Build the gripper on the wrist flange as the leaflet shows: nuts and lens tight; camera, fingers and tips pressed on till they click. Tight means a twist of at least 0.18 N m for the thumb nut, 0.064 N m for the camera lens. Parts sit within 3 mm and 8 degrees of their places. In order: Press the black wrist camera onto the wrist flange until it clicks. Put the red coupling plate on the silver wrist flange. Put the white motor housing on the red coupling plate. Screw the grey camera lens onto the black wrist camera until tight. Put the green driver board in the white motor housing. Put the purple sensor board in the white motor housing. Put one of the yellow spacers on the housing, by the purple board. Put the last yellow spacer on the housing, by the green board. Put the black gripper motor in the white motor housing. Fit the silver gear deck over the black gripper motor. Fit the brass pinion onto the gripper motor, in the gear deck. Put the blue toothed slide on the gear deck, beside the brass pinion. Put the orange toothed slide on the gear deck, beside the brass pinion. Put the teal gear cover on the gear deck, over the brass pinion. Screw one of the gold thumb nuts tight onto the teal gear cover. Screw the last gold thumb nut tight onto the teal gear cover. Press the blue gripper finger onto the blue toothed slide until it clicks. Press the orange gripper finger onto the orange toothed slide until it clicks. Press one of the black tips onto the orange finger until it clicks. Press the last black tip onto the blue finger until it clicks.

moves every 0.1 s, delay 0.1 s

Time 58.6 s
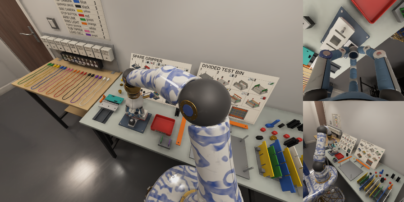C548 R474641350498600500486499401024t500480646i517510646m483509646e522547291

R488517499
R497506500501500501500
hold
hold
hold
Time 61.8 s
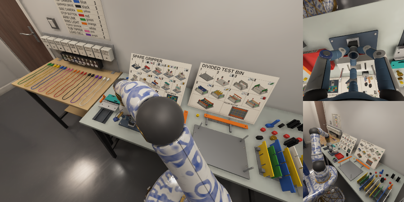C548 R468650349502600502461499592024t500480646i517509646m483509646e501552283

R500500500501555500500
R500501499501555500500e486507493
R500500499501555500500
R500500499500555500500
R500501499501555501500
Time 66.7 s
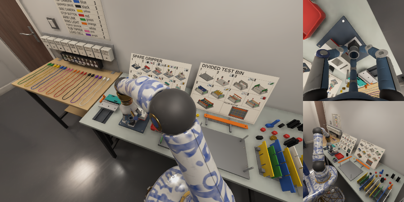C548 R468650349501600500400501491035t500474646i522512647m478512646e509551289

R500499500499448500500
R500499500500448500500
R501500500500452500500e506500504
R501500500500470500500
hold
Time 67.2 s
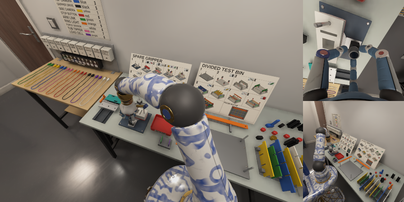C548 R468650349500600500451500413035t500474646i522512647m478512646e514551292

hold
hold
Rt500504500i495498499m504498500
hold
Rt500504500i495498500
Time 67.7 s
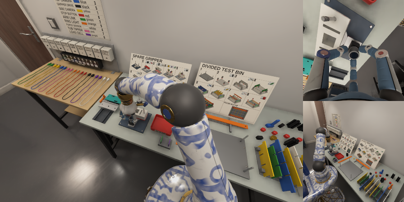C548 R468650349500600500459500409031t500477646i520511647m479512646e514551293

Rt500504500i496498500m504498500
Rt500504500i501500500m500501500
Rt500500499i498499499m501499499
R500500500t500501499i495497498m504498498
Ri494497498
R500500500500511500500t500502500
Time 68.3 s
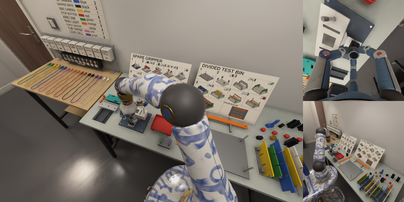C548 R468650349500600500459500409025t500480646i518510647m481510646e514551293

R500499500500532500500
R500499500500547500500
R500500500501552500500t500502499m504497499
R499500500501552500500
R499499500501552500500m503497499
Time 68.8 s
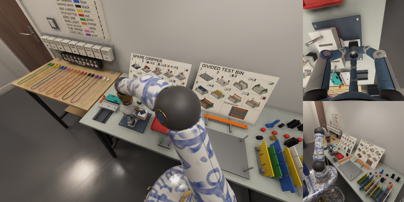C548 R468650349501600500409501458025t500481646i518509647m482511646e511551291

R500500500500552500500
R500500500500552501500i494499498e488501492
R500500500501552501500
R500499500501552500500
R500499501500551500500
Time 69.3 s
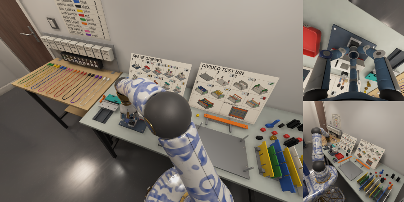C548 R468650349500600500415500552025t500480646i518509647m482510646e506551286

R500500501500551500500
R500500500501552500500
R501499500501552500500
R501499500501552500500e488503492
R500500500501552500500
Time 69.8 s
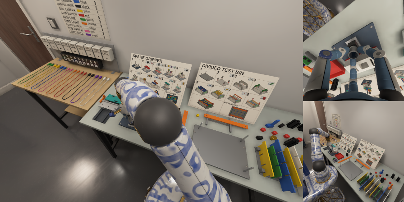C548 R468650349500600500496500600025t500480646i518509647m482510646e501552283

R500500500501552500500
R501500500500552500500
R501500500500552500500
R501500500501552500500e487506491
R500499499501552500500
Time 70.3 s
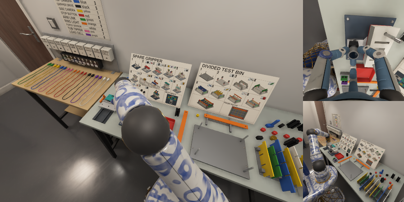C548 R468650349501600499581500559025t500480646i517509647m482510646e495555280

R500499499501552500500
R500500499501552500500
R500500499500552500500
R500500499500552500500e486510493
R500500499501551500500
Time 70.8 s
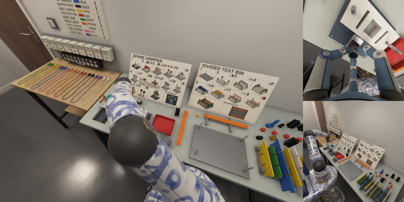C548 R468650349500600499594500465025t500480646i518509647m482510646e488558276

R500500499501540500500
R500500499500520500500
hold
hold
Ri496500499m502499499
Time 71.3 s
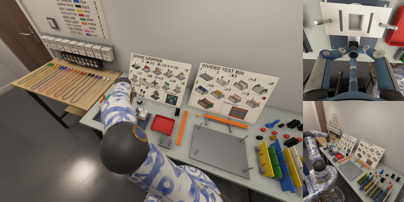C548 R468650349500600500568500426026t500479646i518509647m482510646e484561273

Rt500501500i499500500m501500500
Rt500499500i501500500m499500500
Rt500499500i501501500m499501500
Rt500498500i501501500m498501500
Rt500497500i502502500m497502500
Rt500497500i502502500
Ri503502500m498501500
Rt500499500m499501500
Rt500499500m499501500
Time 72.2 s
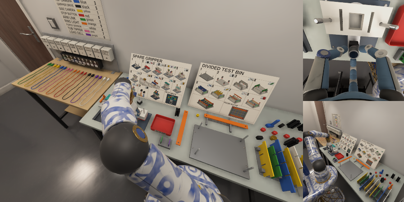C548 R468650349500600500568500427034t500475647i522512647m478512646e484561273

R500499500500496500500i500501499
R501499500500478500500
R501500500499459500500
R501500500499450500500
R500499501500448500500e510493505
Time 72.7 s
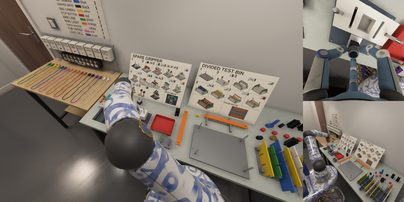C548 R468650349501600499592499461036t500474647i522513646m478512646e486559275

R501499500500448500500
R500500500500448500500
R501500501499448500500
R500499500499448500500
R500499500500448500500
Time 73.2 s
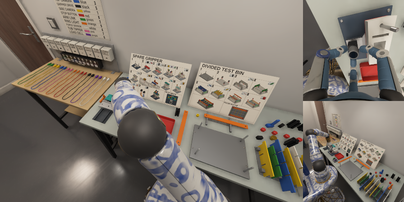C548 R468650349501600500578500563036t500474647i522513646m478512646e494555279

R500500500500448500500
R500500500499448500500e509497506
R500499500499448500500
R500499500499448500500
R501500501499449500500
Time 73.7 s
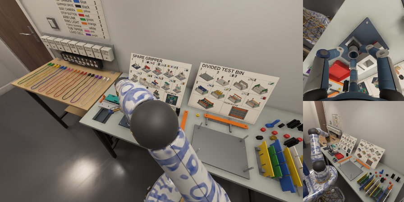C548 R468650349501600500490500600036t500474647i522513646m478512646e500552283

R501500501500448500500
R500500500500448500500
R500500499499449499500
R500500500499449499500e507499506
R500499500499448500500
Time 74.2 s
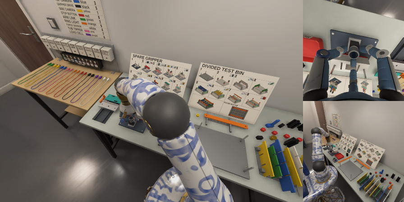C548 R468650349501600500417501556036t500474647i522513646m478512646e505551286

R501500500499448500500
R501500501500448500500
R500500500500448500500
R500499500499448500500
R500500500499448500500e507501506
